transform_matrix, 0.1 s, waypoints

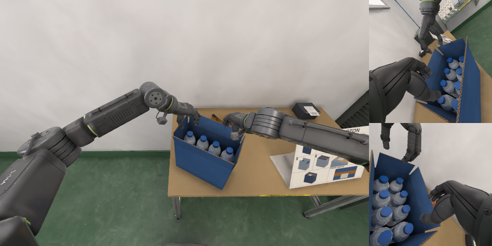R 516 -166 344, 13 4 -99, 95 28 14, 42, tips 13 12 104, 17 67 106, 3 67 106, -11 67 102, -23 70 92. L 533 -8 355, 4 -13 -99, -28 95 -14, 42, tips 13 -12 105, 17 -67 105, 3 -66 106, -11 -67 102, -23 -69 92. Base. Head 1 47. Camera 134 1 794, 68 2 -73, 2 -100 0
right matrix: -0.284 0.949 0.134 0.516 0.959 0.282 0.036 -0.166 -0.004 0.138 -0.990 0.344; gripper: 0.042; thumb: 0.013 0.012 0.104; index: 0.017 0.067 0.106; middle: 0.003 0.067 0.106; ring: -0.011 0.067 0.102; little: -0.023 0.070 0.092
left matrix: -0.958 -0.283 0.041 0.533 -0.286 0.949 -0.130 -0.008 -0.002 -0.136 -0.991 0.355; gripper: 0.042; thumb: 0.013 -0.012 0.105; index: 0.017 -0.067 0.105; middle: 0.003 -0.066 0.106; ring: -0.011 -0.067 0.102; little: -0.023 -0.069 0.092
base: 0.000 0.000 0.000
head: 0.023 0.819

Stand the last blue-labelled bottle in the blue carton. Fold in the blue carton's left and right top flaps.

right matrix: -0.183 0.948 0.262 0.521 0.981 0.156 0.118 -0.199 0.071 0.278 -0.958 0.343; gripper: 0.070; thumb: 0.013 -0.002 0.105; index: 0.017 0.081 0.106; middle: 0.003 0.080 0.106; ring: -0.011 0.081 0.102; little: -0.023 0.080 0.090
left matrix: -0.919 -0.392 0.048 0.581 -0.389 0.876 -0.286 -0.004 0.070 -0.281 -0.957 0.351; gripper: 0.070; thumb: 0.013 0.002 0.105; index: 0.017 -0.081 0.106; middle: 0.003 -0.080 0.106; ring: -0.011 -0.081 0.102; little: -0.023 -0.080 0.090
head: 0.020 0.819
